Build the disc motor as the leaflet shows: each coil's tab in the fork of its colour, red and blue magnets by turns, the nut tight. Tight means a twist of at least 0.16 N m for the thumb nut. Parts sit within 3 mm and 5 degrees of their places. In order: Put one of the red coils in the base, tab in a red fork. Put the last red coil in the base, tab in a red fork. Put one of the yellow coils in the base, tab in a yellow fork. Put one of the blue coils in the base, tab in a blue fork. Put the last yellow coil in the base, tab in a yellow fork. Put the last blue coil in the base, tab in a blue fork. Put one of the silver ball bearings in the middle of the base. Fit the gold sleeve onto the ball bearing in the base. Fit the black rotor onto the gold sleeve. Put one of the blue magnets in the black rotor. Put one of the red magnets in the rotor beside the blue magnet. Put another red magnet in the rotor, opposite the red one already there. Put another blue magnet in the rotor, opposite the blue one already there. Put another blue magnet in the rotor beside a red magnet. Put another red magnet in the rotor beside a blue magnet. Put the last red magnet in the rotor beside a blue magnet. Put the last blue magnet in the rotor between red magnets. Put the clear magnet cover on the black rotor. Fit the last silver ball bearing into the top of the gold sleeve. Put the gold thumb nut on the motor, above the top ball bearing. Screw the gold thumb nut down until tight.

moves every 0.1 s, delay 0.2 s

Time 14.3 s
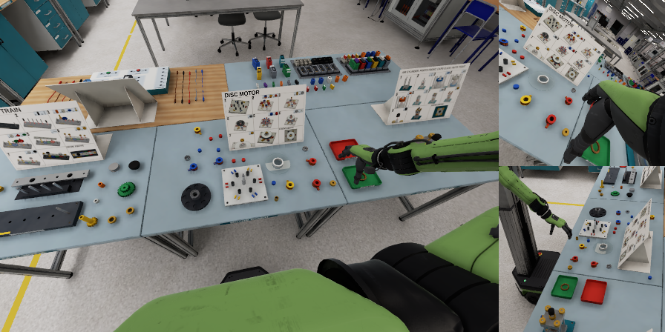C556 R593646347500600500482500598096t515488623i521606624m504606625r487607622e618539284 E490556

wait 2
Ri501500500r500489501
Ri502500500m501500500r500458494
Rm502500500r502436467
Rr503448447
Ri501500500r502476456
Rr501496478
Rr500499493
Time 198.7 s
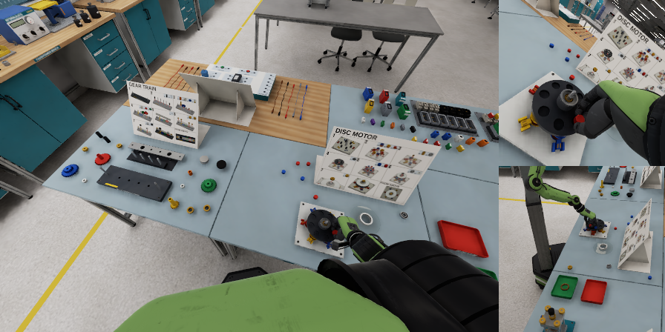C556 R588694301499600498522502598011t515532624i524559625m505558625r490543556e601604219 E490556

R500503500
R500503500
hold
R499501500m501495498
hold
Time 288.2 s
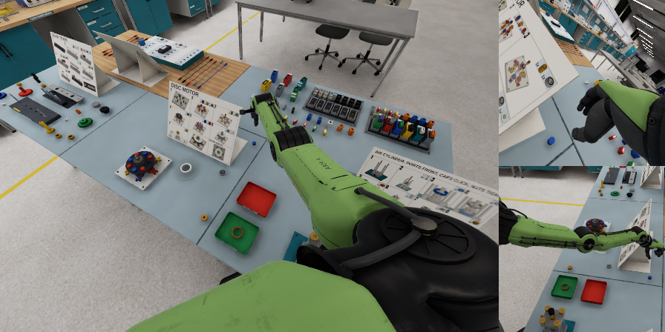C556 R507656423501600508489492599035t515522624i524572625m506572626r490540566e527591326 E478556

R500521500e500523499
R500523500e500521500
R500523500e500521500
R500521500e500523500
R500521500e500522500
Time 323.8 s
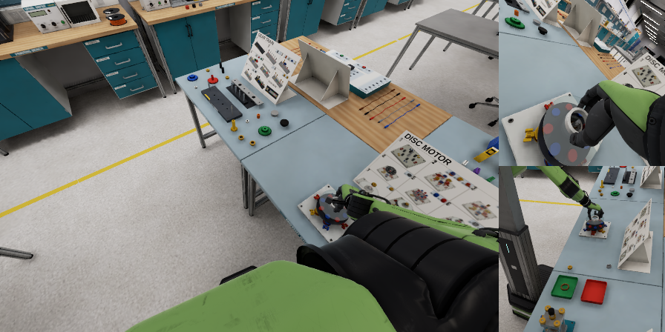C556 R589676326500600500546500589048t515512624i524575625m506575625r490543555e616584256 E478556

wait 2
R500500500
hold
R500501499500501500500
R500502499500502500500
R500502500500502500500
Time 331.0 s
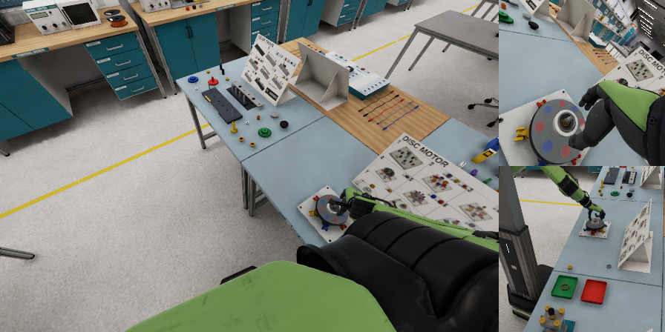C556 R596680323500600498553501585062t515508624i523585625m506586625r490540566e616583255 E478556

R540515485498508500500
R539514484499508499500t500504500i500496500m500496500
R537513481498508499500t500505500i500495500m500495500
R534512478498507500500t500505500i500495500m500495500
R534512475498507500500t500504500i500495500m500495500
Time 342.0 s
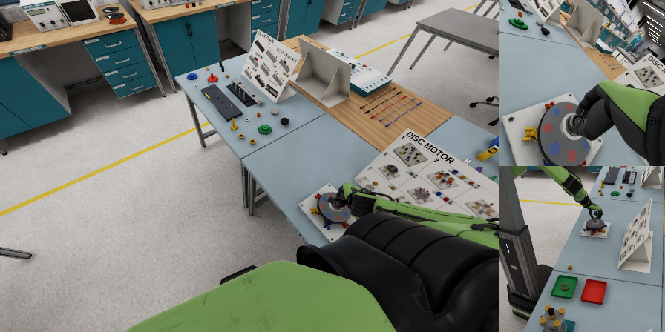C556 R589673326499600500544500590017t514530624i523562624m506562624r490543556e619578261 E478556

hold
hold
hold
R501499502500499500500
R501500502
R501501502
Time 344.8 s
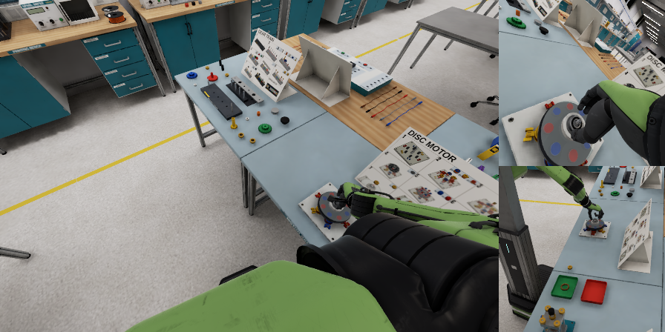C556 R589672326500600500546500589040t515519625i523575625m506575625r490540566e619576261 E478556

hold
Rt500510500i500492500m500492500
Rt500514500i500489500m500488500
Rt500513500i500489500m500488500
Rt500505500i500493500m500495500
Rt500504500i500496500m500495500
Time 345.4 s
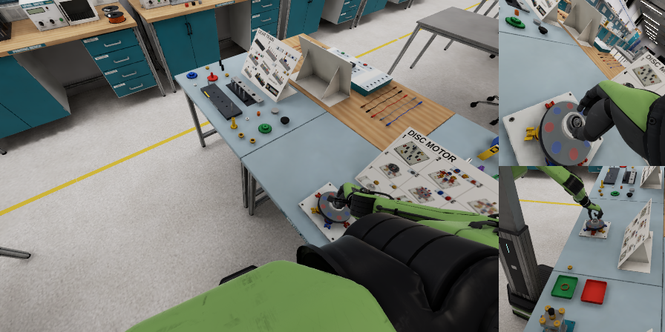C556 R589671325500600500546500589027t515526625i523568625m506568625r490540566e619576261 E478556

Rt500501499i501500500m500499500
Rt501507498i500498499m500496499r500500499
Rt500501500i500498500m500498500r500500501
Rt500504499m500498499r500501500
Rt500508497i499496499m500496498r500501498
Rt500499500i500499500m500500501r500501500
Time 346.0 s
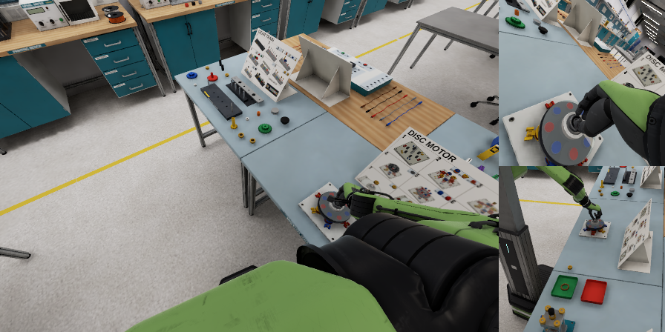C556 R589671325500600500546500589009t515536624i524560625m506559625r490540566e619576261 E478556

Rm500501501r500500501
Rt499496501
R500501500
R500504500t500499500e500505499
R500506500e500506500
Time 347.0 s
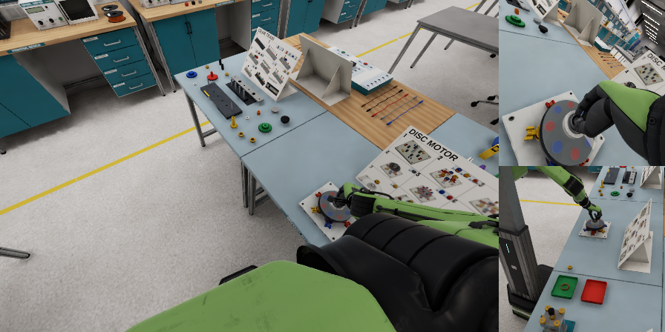C556 R589672325500600500546500589009t515534624i524559625m506559625r490541566e619576261 E478556

R499502500e500503500
R500502500
hold
hold
R500501500
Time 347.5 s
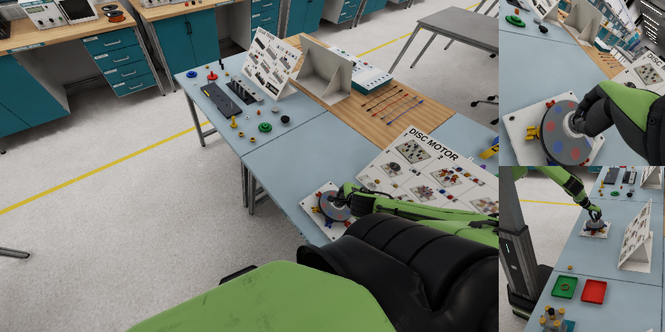C556 R589671326500600500546500589009t515534624i523559625m506559625r490541566e619576262 E478556

R500495500t501501500e500495498
R500486500e500486498
R500478499e501476502
R500474499e502469508
R500475500t500499500e502471507
R500478500e500477502
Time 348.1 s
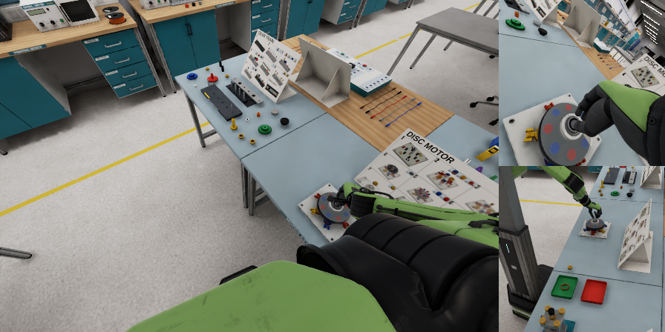C556 R589671325500600500546500589009t515535624i524559625m506559625r490541566e619573263 E478556

R500482499e499485495
R500488499e497495488
hold
hold
hold
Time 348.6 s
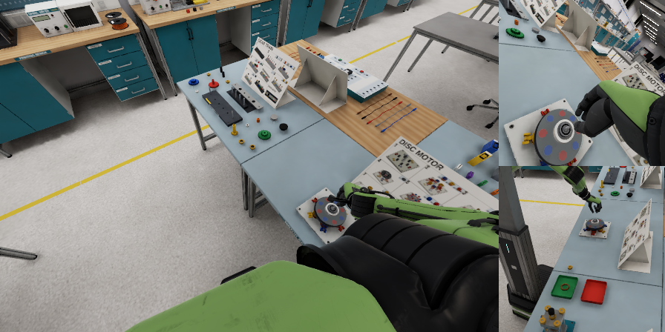C556 R589672325500600500546500589010t515534624i524559625m506559625r490541566e619577261 E478556

hold
hold
R502501497500502500500
R504504493500505501500
R508509488499508502500
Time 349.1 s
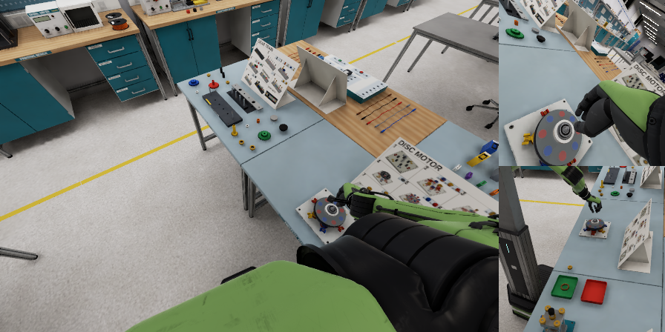C556 R589672325500600500546500589010t515534624i524559625m506559625r490541566e619577261 E478556

R512513484499511502500t500496500i500505500m500505500
R516516480498514501500t500487500i500513500m500513500
R519519476498516501500t500484500i500516500m500517500
R521520473498517501500
R523519472499517501500i500506500
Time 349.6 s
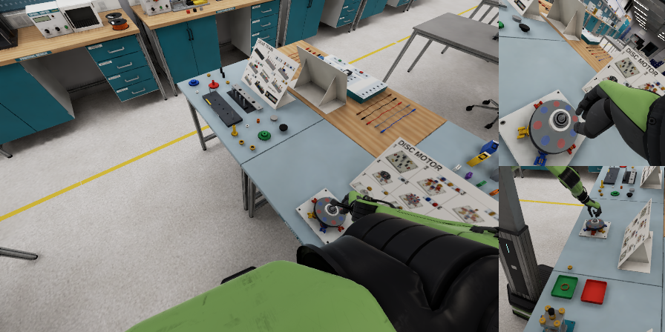C556 R595678317497600498563503578025t515527624i524567625m506567625r490541566e617581253 E478556

R524516471499517500500
R525515469499517499500
R525515469499517498500
R525515470499516498500
R524515470499516497500
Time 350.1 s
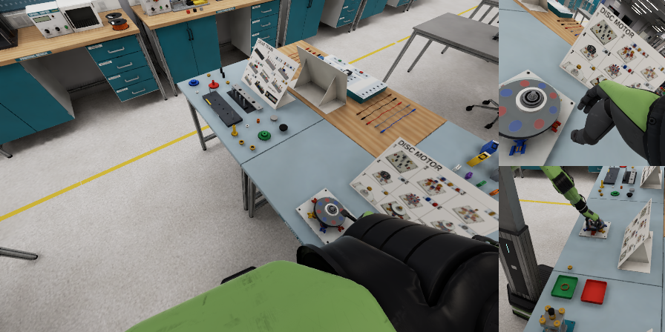C556 R607687303495600497582505556043t515518624i524576625m506577625r490541566e616584246 E478556

R524514469499517497500
R524512468500517496500
R524511467500516496500
R522511465500516496500
R520510464500516496500
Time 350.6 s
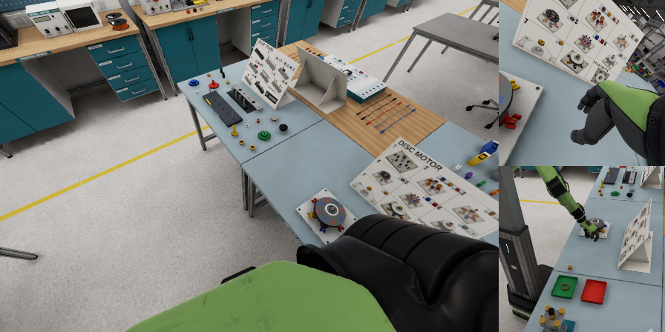C556 R622695285500600497597500525044t515518624i524576625m506577625r490541566e612588236 E478556

R518509462500515497500
R515509459500513498500
R512507458500512499500
R509505458501512499500
R506504458501511500500
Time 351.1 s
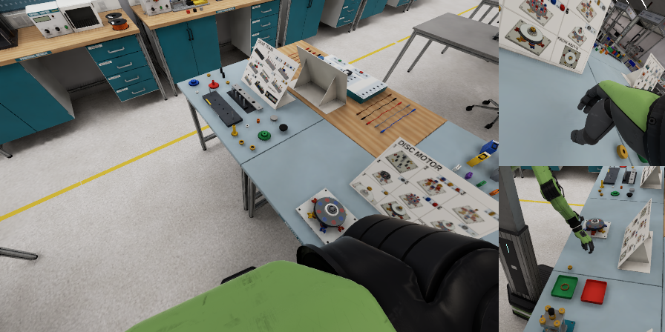C556 R632701264505600497600495498044t515518624i524576625m506577625r490541566e609590228 E478556

R504504458501510501500
R502503461501509501500
R501501466501508501500
R501502472501506502500
R502503476501505502500
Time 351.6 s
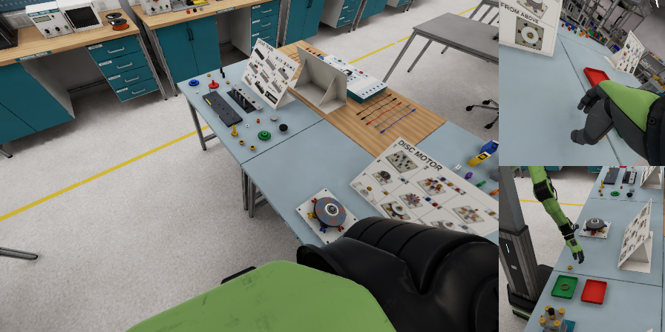C556 R635703242503600498598497478044t515518624i524576625m506577625r490541566e607587220 E478556

R500503480501504501500
R499504483500504501500
R499505487500503501500
R499506491500503501500
R499506494
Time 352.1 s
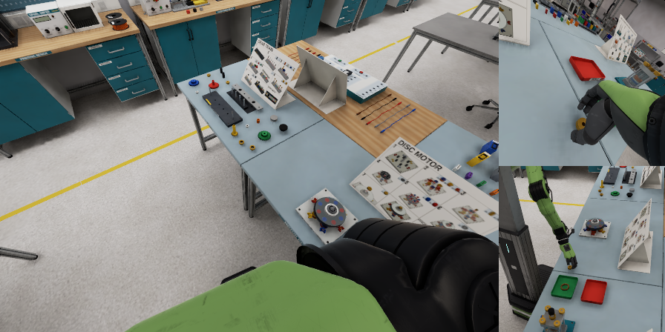C556 R636705231500600500595499470044t515518624i524576625m506577625r490541566e604587215 E478556

R500506496500501500500
R500505498500501500500
R500504499
hold
hold
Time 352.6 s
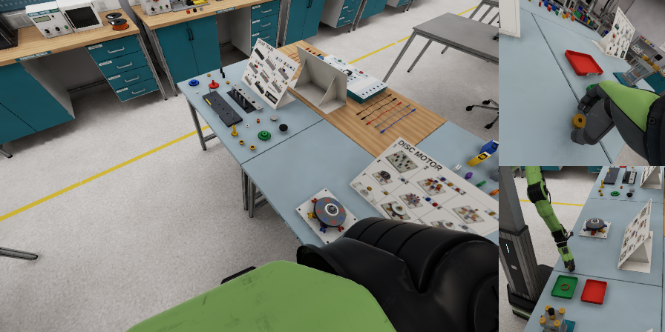C556 R636708229500600500595500467044t515518624i524576625m506577625r490541566e602590215 E478556

hold
Rt500505500i500495500m500495500
hold
Rt500505500m500495500
Rt500504500i500495500m500495500
Rt500504500m500495500
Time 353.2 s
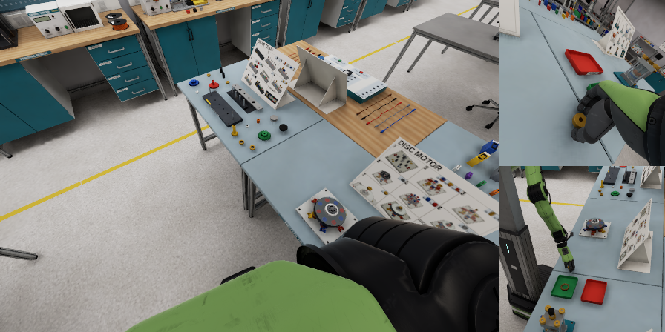C556 R636708229500600500595500467034t515522624i524571625m506572625r490541566e602590215 E478556

Ri500496500m500495500
Rt500504500i500495500m500495500
Rt500504500m500495500
Rt500504500i500495500m500495500
Rt500501500i500499500m500499500
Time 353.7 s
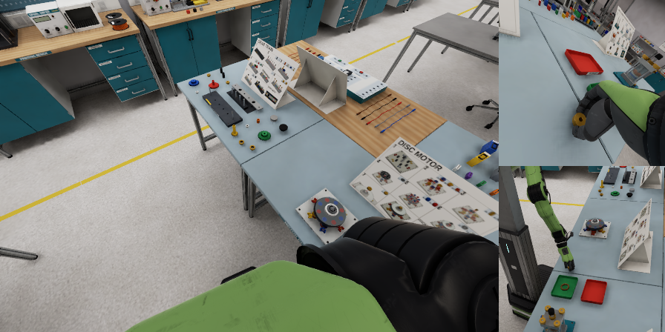C556 R636708229500600500595500467023t515527625i524565625m506564626r490541566e602590215 E478556

Rt500508498i499496499m500497498r500500499
Rt501517495i499493498m500493497r500500497
Rt502522493i499490497m500490496
Rr500500497
Rt502521494i498489497m499489496r500500497
hold
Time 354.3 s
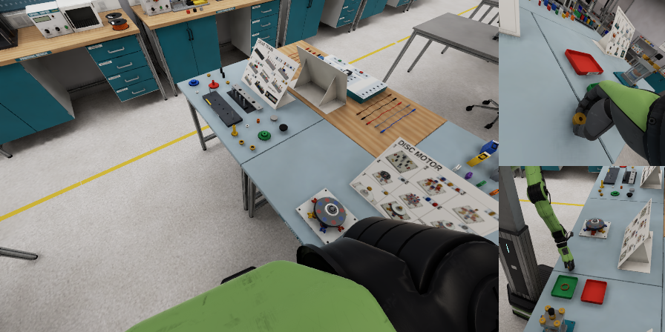C556 R636708229500600500595500467019t515529624i524564625m507564625r490541563e602590215 E478556

Rr500500497
Ri498489496r500500497
hold
R499498501t502521493r500501497
R499495503500499500500
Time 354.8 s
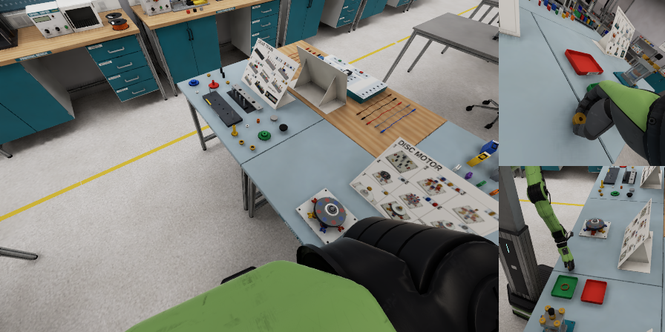C556 R636708229500600500595500467019t515529624i524563625m506563625r490541559e602590215 E478556

R499492509500496501500
R497491519499493501500r500501499
R496492529499490501500
R495494535499488502500
R494496537499487502500
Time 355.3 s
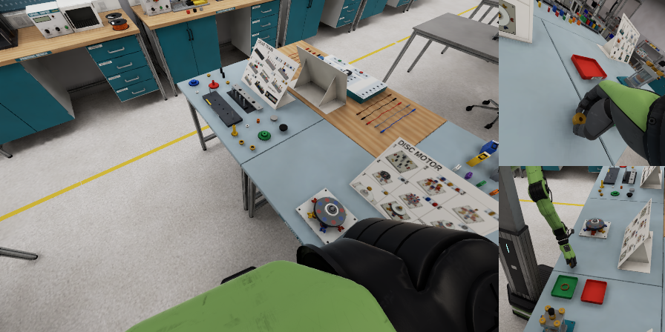C556 R635704237499600499597501477019t515529624i524563625m506563625r490542556e606587218 E478556

R493496539500487502500
R492495539500486502500
R491494538499485502500
R490494537500485503500
R490494537500484503500
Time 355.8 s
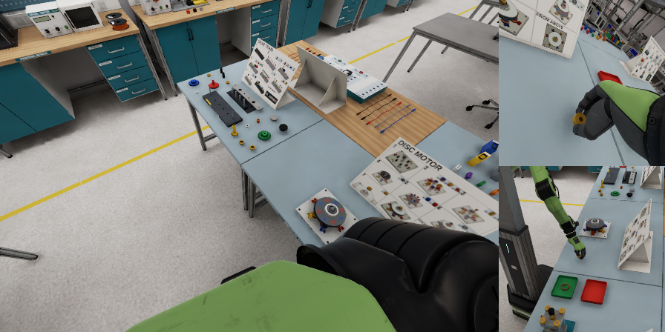C556 R630702257495600496600505503019t515529624i524563625m506563625r490543556e610586225 E478556

R490493536500484502500
R489492534500484502500
R489492532500483503500
R489491531500483502500
R489491531500483502500
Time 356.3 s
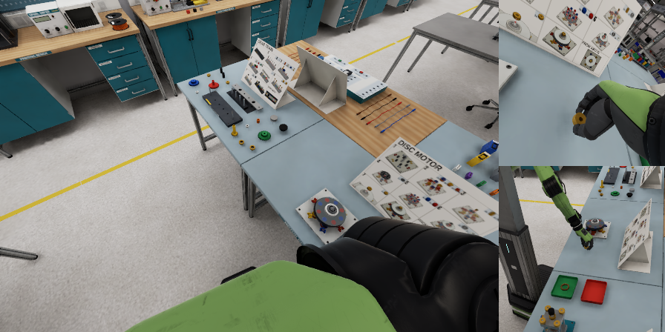C556 R624698275492599494594510532019t515529624i524563625m506563625r490543556e614583234 E478556

R488491531500483502500
R488491531501484501500
R488490531501484501500
R488491529501483501500
R487491528501483501500
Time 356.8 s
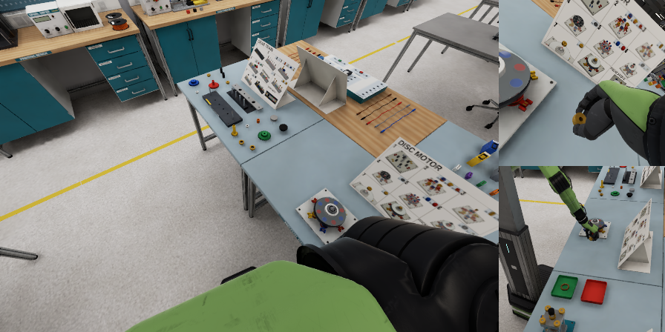C556 R618693292491599491579513560019t515529624i524563625m506563625r490543556e617580243 E478556

R486490528501483500500
R486489528501483500500
R487490527501484499500
R486490526501484499500
R485490524501483500500
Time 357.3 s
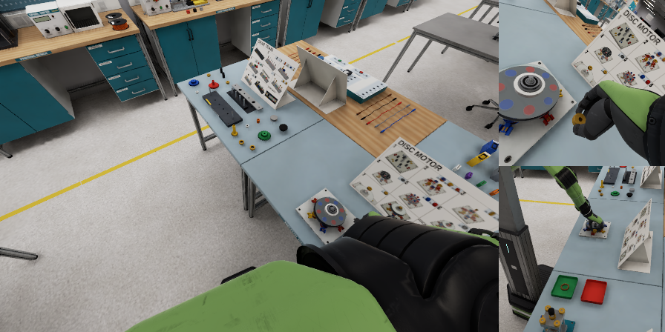C556 R611688306494599489556512582019t515529624i524563625m506563625r490543556e619577252 E478556

R486489522501483500500
R486489521501483499500
R485490519502483499500
R484492517502484500500e500497509
R484493514501484500500e501496511
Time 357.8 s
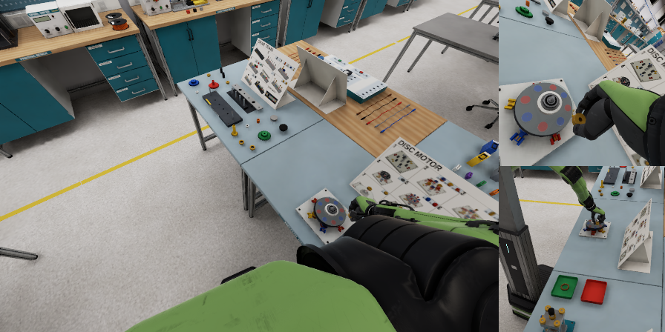C556 R603683318499600490528509596019t515529624i524563625m506563625r490543556e620574259 E478556

R483495512502484500500
R484496510502484501500
R485497507502485501500
R487498505502487501500
R488499503503489501500
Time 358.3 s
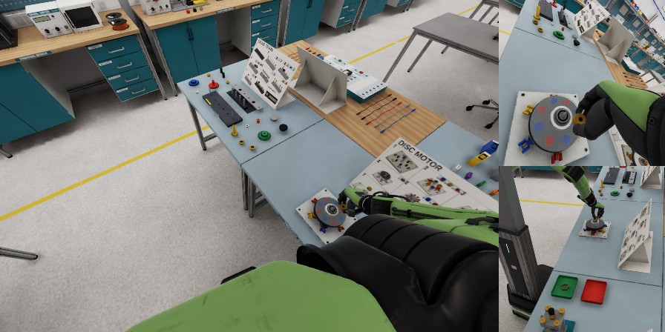C556 R594680324501600493498507600019t515529624i524563625m506563625r490543556e620573262 E478556

R489501502503491501500
R491502501503494501500
R494504500502496501500
R497504500502498501500
R498503500
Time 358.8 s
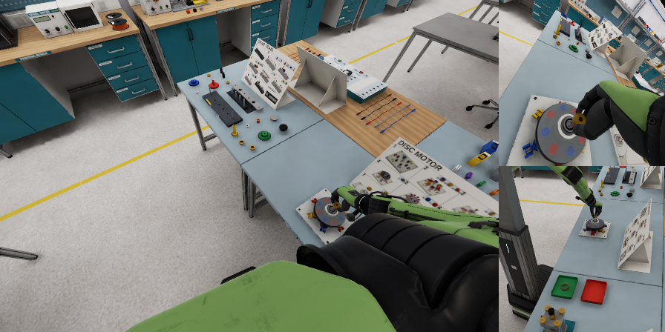C556 R589681325500600498483502599019t515529624i524563625m506563625r490543556e619577259 E478556

R499502500501500500500
hold
Rt501521493
hold
hold
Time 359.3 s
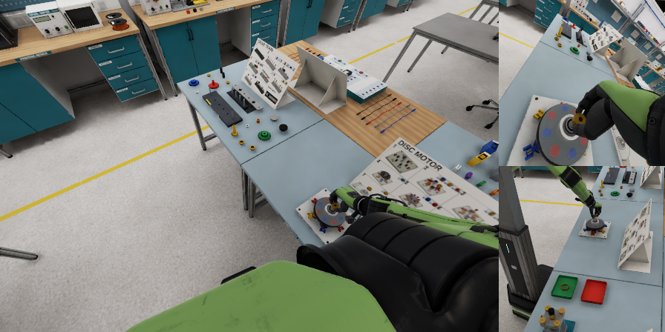C556 R589682325500600500483500598019t515529624i524563625m506563625r490543556e618579258 E478556

R500500500500499500500
R500501500501496501500
R500501500501495501500
R500501500501496501500
R500501500501497501500
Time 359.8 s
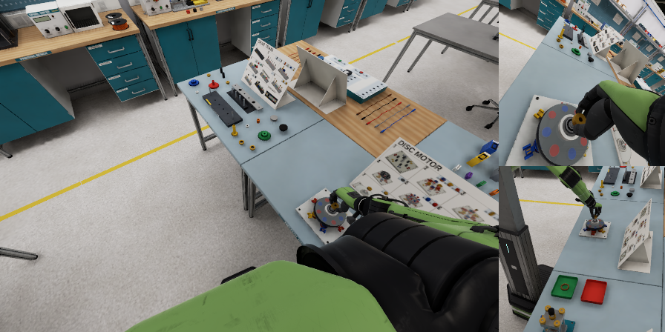C556 R589682325499600501478499598019t515529624i524563625m506563625r490543556e618579257 E478556

hold
R499500500500500500500
hold
hold
hold
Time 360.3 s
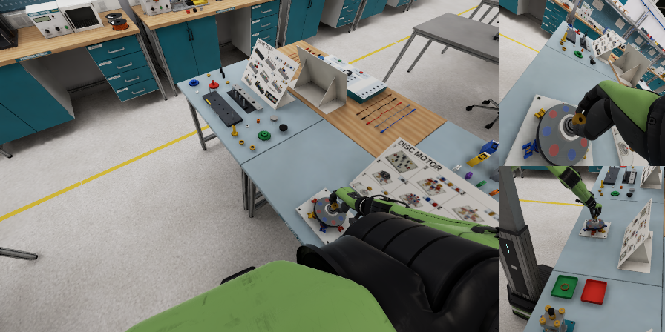C556 R589683325498600502476498597019t515529624i524563625m506563625r490543556e618580257 E478556

R500502500
R500504500
hold
hold
hold
R500502501e501501502
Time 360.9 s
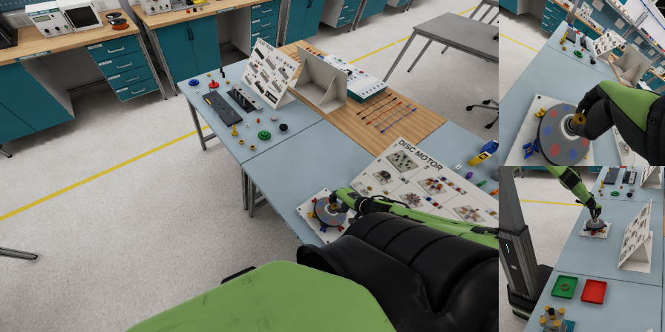C556 R589683325498600502476498597019t515529624i524563625m506563625r490543556e618580257 E478556

R500504501e501503502
Re500503501
R500501500
hold
hold
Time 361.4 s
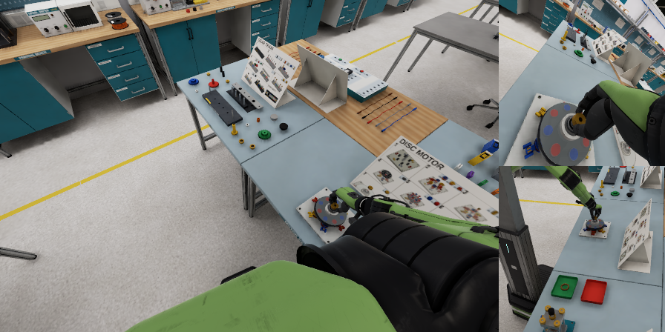C556 R589682325498600502476498597019t515529624i524563625m506563625r490543556e618580257 E478556

hold
R500501501
R500503501e500503501
R500504501e501503501
R500502501e500502501
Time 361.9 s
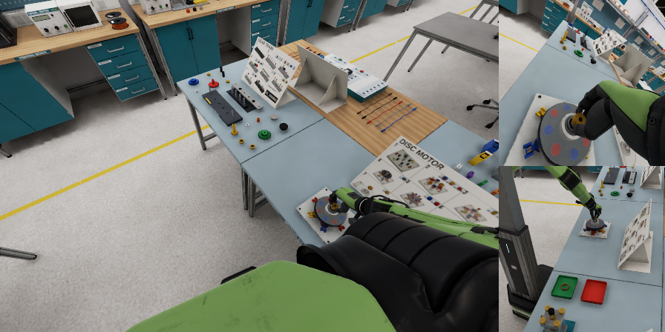C556 R589683325498600502476498597019t515529624i524563625m506563625r490543556e618580257 E478556

hold
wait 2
R501501500
R501502500
R501503500
R501503500
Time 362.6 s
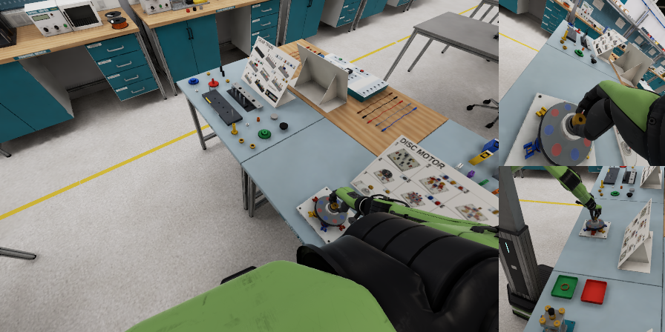C556 R589682325498600502476498597019t515528624i524562625m506562625r490543556e618579258 E478556

hold
hold
R501502501498508499500
R500501500496516498500
R500501500497519499500
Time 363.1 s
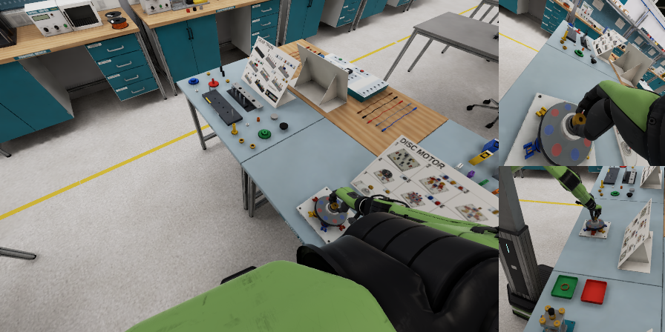C556 R589682326499600501480498598019t515528624i524562625m506562625r490543556e618580258 E478556

R501501500498520500500
R501500499499520500500
R501501499500520500500
R501501499500520500500
R501501499500520500500t504523492m501491496
